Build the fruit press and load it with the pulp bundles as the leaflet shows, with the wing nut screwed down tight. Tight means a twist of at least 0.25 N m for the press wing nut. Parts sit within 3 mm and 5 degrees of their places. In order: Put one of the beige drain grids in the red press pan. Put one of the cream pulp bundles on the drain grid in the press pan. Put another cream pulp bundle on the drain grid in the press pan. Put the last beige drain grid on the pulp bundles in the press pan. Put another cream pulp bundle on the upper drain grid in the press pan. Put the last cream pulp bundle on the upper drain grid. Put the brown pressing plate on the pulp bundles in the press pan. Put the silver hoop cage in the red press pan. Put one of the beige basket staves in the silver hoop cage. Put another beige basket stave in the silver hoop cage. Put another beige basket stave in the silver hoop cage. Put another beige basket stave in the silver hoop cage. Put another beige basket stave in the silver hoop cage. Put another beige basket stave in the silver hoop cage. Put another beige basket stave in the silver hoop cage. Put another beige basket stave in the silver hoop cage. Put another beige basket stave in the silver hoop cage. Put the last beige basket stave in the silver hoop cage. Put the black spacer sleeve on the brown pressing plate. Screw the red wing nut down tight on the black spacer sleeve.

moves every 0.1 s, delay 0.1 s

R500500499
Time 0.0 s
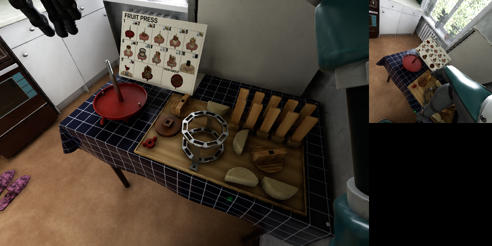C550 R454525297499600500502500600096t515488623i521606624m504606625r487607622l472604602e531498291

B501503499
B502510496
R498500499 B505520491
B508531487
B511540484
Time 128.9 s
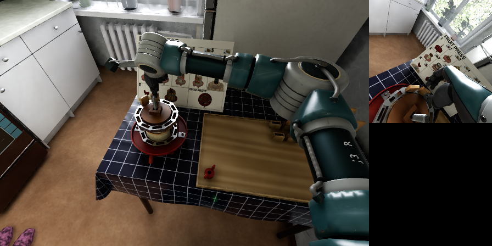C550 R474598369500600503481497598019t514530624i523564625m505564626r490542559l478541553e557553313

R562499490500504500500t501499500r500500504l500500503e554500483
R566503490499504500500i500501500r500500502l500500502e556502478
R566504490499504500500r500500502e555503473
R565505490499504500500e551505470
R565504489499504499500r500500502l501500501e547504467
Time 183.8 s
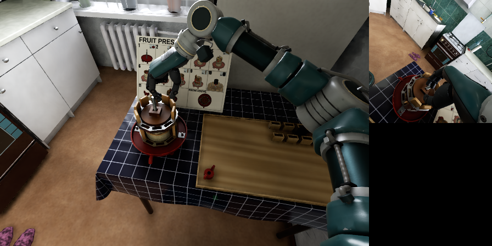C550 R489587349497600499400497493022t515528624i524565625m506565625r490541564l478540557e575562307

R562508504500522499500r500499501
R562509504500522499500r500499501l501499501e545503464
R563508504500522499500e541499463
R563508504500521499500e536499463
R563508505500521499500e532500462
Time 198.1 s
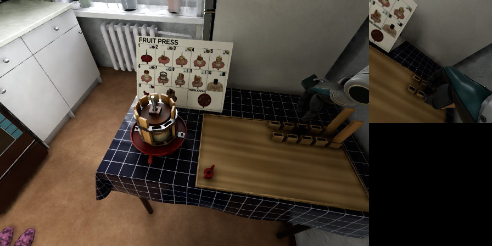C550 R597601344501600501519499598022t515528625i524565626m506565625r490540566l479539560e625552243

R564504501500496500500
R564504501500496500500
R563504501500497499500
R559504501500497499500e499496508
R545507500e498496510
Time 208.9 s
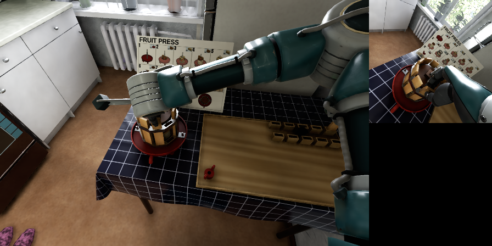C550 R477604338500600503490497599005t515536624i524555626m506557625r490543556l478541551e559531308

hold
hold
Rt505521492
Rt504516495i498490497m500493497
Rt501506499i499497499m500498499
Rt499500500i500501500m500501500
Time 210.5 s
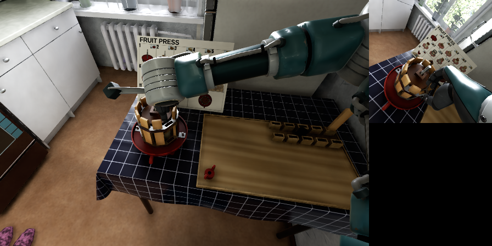C550 R488596340500600503491497600022t515528624i524566625m506565625r490541562l478540555e571527304

R564503507500502500500e555508469
R564503507499503499500
R563503507
R563504507500502499500
R564504507500503500500e540514458
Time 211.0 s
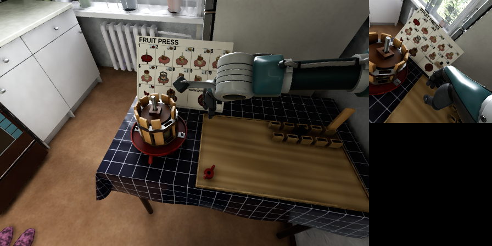C550 R522597344500600503495497600022t515528624i523565625m506565625r490540566l479539559e599532287

R564503507e534514458
R564502507500502500500e529515459
R564503507499503499500e524515462
R564503507e519514465
R563503507500502500500
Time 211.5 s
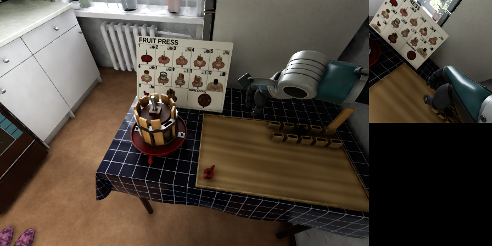C550 R557599349500600502500498600022t515528624i523565625m506565625r490540566l479539559e616540266

R563502507500503500500
R564503507
R564503508500502499500
R564503507500503500500
R564503507500503500500e502502493
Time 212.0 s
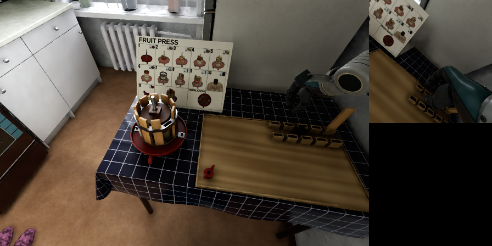C550 R592601354500600501504499600022t515528624i523565625m506565625r490540566l479539559e622547252

R563502507
R563501507500502499500
R564503507500503499500
R563502507
R558503507500502499500
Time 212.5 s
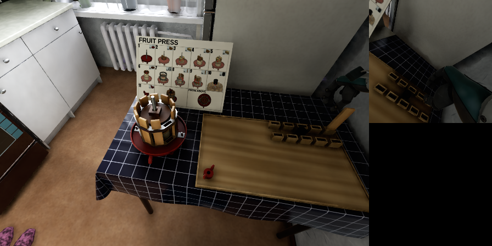C550 R627604358500600500509500600022t515528624i523565625m506565625r490540566l479539559e623549252

R544505505
R528508503501501499500e495503516
R513506500e497501508
R503501499
hold
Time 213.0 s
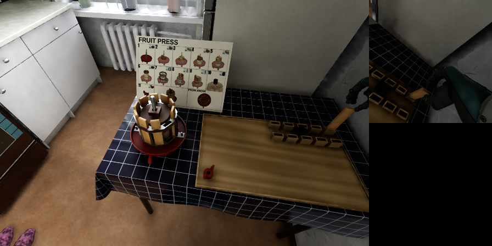C550 R648607361500600501511499599022t515528624i523565625m506565625r490540566l479539559e620550259

hold
hold
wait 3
R498498498
hold
hold
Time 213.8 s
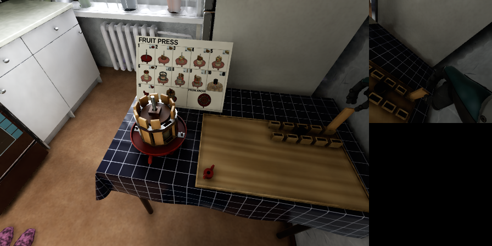C550 R648607361501600501511499599022t515528624i523565625m506565625r490540566l479539559e620549259

hold
R498507499t500504500i500496500m500495500
R498514499499500501500
R498517499t500504500i500495500m500495500
R498515499500500500500t500504500i500495500m500495500
R498509499i500495500m500495500
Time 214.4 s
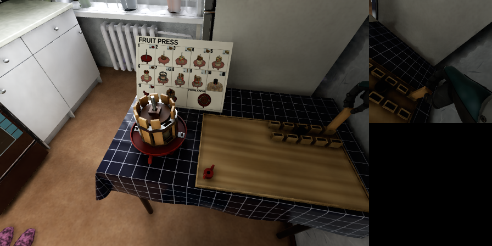C550 R648612361500600500511500599014t515532624i523561625m506560625r490540566l479539559e620551260

Rt500503500i500495500m500495500
Rt500499500i500495500m500494500
Rt500501500i500499500m500499500
Rt501510497i499497498m499497497r500500499l500500499
Rt502520494i499495497m499495496r500500497l501500497
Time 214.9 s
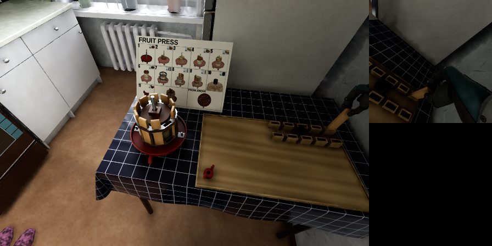C550 R648614361500600500511500599008t515532625i524555626m507554626r490540566l479539559e620552260

Rt503523491i498491496m499491495
Rt502520492r500500497l501501497
R498496498i498489496m499489495r500500497l501500497
R499484498t502519493l500500498
R498470498r500500497l500500498
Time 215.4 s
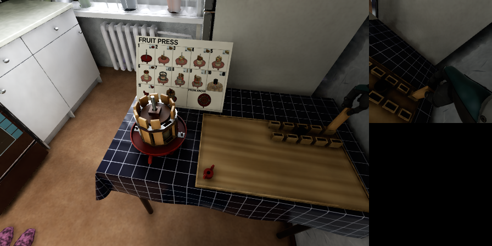C550 R648614361500600500511500599005t515536624i523556625m506555625r490540562l479539555e620552260

R494454498
R487448498500498500500i498490496r500501497l500501498e500485497
R467459496500495500500e502487491
R447476493500492500500e504493484
R436487491500490500500m500491495r500501499l500501499
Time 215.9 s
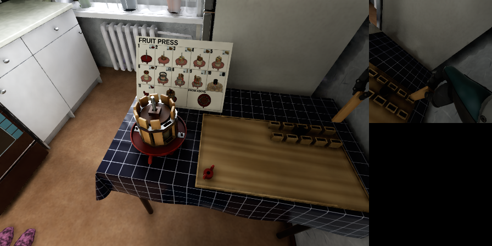C550 R642594361500600501507499600005t515535624i524555625m505555625r490541558l479540552e621546256

R433491491500489500500
R432492492500489500500
R433492492500489501500t502520492r500501499l500501499
R433491492500489501500e498493504
R433492492500489501500
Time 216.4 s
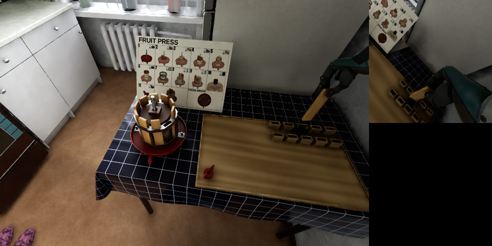C550 R607588356501600502488499599005t515535624i524555625m505555625r490542557l478541551e623546251

R432491492500489500500
R433492492500490500500
R433492492500490501500e492488518
R433492492500489501500e490484520
R433491492500489500500
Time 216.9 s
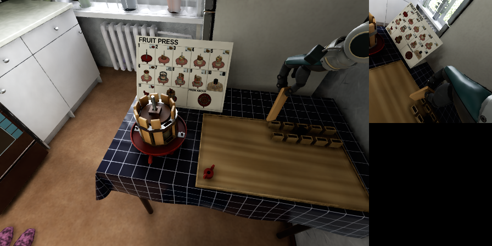C550 R571584352500600502469498595005t515536624i524555625m505555625r490542556l478542551e620540257

R433491492500489500500
R434492492500489501500
R434492492501490501500e479484529
R434492492501490501500e475481530
R433491492500489501500e471481531
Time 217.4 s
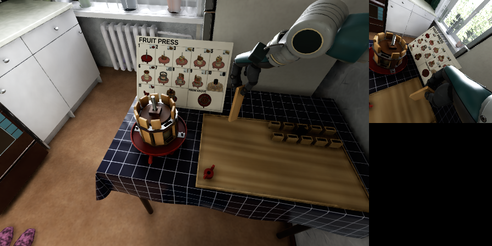C550 R536580348499600502451498587005t515536624i524555625m505555625r490542556l478542551e610531272

R433491492500489500500e467484532
R434491492500490500500e464485531
R435492492501490501500e462487529
R438493493501490501500t501520493r499501500e462490527
R451496494500492501500e468494521
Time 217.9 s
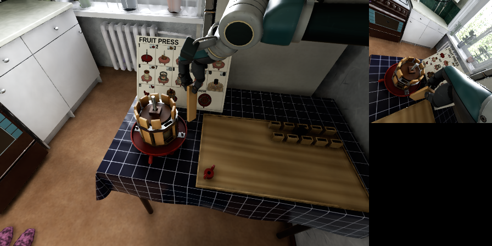C550 R501575344499600502435498576005t515536624i524555625m505555625r490542556l478542551e592522289

R467500495500495501500
R484501497
hold
hold
hold
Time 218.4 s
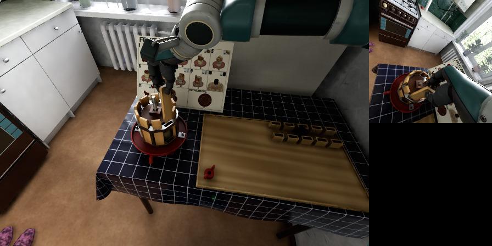C550 R486575342498600502428497570005t514536624i524555625m505555625r490543556l478542551e582520295

hold
hold
R500500499
hold
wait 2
R497503499500501499500
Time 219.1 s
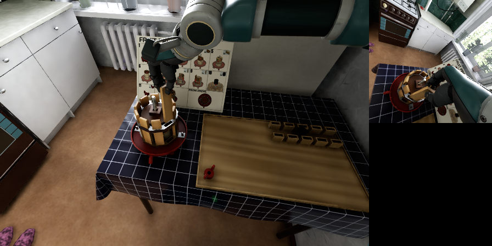C550 R486575342498600502429497570005t514536624i524555625m505555625r490543556l478542551e582520295

R496507499500503499500
R497510499
R498510499500501500500
R499507498
hold
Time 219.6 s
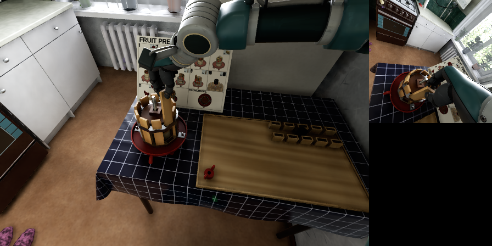C550 R485579342498600502431498572005t514536624i524555625m505555625r490543556l478542551e580520296

hold
hold
R499513500
R499527500t501520492i498489496
R499537499e498514508
R499539499e497514508
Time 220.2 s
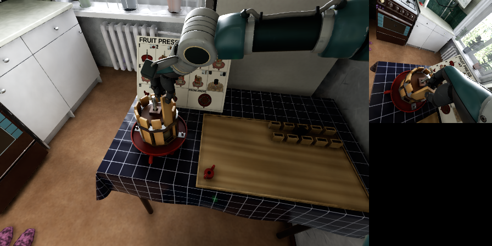C550 R485585343498600502431498572005t514536624i524555625m505555625r490543556l478542551e580523298

R499536498
R499529498
R499522499
R499517499
R499510499
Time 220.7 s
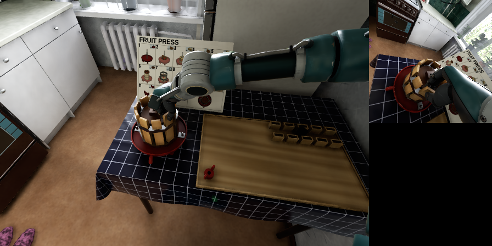C550 R485603342498600502430498572004t514535624i524555625m505555625r490543556l478542551e579531301

hold
hold
Rt502515495i498492497m501492497
R499499500t500505499i499497499m500497499
R499498500t500499500i500501500m499500500
